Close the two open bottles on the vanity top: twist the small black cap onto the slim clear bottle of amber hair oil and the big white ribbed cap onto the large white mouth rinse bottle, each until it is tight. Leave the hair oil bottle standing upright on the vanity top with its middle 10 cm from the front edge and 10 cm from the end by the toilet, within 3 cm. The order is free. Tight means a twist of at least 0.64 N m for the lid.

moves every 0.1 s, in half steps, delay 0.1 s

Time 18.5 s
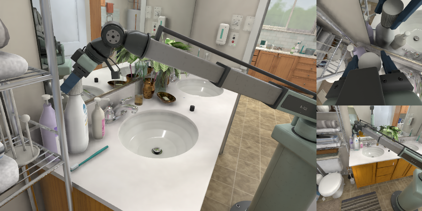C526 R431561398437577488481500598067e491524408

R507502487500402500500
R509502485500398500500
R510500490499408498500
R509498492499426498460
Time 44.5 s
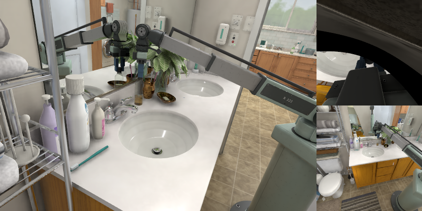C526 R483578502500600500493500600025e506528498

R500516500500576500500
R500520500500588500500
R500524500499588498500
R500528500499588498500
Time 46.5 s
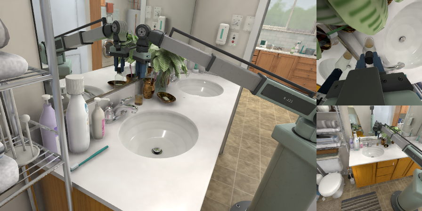C526 R483579502500600500569500427024e506529498

R517452460
R525434439500498500500
R529448415500490500500
R529474399500484500500
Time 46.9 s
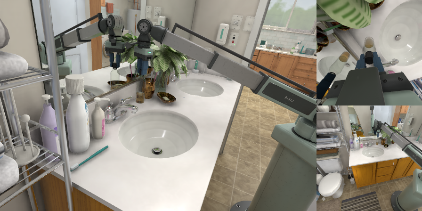C526 R486571494500600500568500427024e509521491

R531490392500482500500
R532496391500482500500
R533498388500480500500
R531498389500480500500
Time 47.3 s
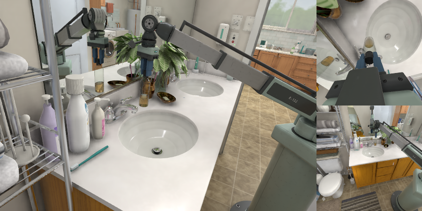C526 R492568472500600500577500436024e516519471

R531498389499480498500
R531498389499482498500
R531496389500482500500
R533496388500480500500
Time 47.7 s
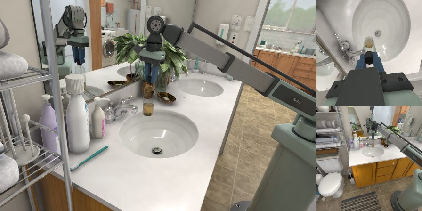C526 R498568449500600500585500447024e522519451

R531498389500480500500
R528498392497482500500
R526498386497480500500
R521498390500480500500
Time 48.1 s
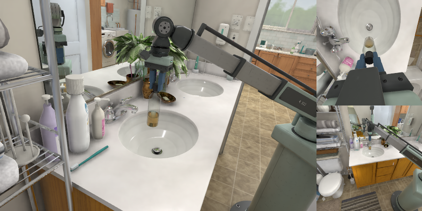C526 R505567426500600500592500460024e528519430

R520500385500480500500
R519502387500482500500
R519502387499482498500
R517502388499482498500
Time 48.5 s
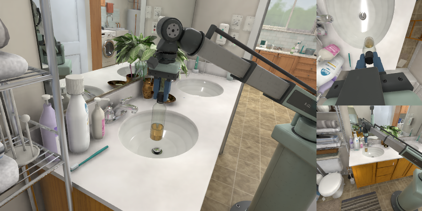C526 R509567402500600500596500473024e532519409

R517502385500482500500
R517502388498484501500
R517500388498490501500
R516500389
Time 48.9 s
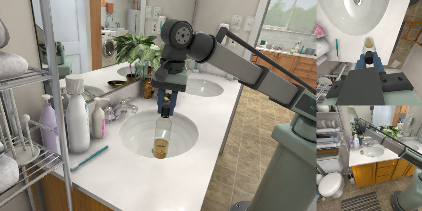C526 R513568378500600500599500486024e534519387

R517502391
R515506405
R514514419
R509522438
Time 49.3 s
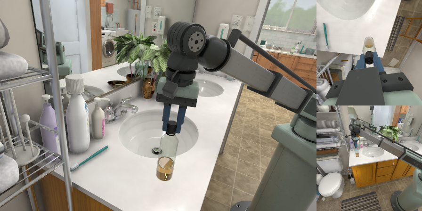C526 R516569356500600500599500487024e537519367

R505528465
R503528482
R500518497
hold
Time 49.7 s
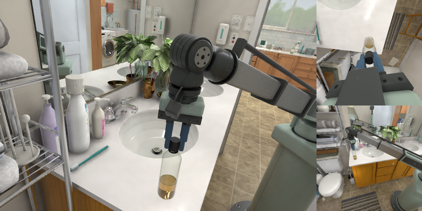C526 R517574347500600500599500487024e538524359

hold
hold
hold
R500500500
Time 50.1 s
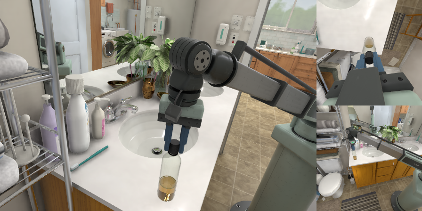C526 R517575347500600500599500487024e538525359

R500504500
R500508500
R500510500
R500510500
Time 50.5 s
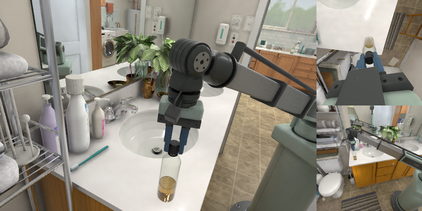C526 R517576347500600500599500487024e538526359

R500512500
R500512500
R500510500
R500510500
